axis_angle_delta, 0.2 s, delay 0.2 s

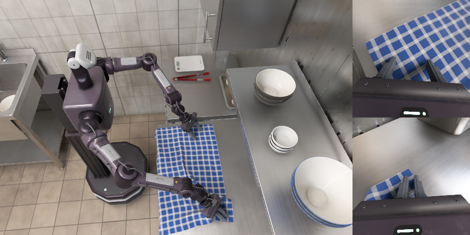R 714 -613 867, 66 -49 -57, -59 -81 0, 12. L 639 -102 867, 54 -39 -75, -58 -82 0, 70. Camera 463 -913 2172, 3 59 -81, 100 -8 -2

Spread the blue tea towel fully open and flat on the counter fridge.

right position: -0.7 -3.9 -0.1; rotation: 0.01 0.99 0.17 0.2
left position: 0.0 0.0 -0.2; rotation: 0.27 0.96 -0.05 0.2
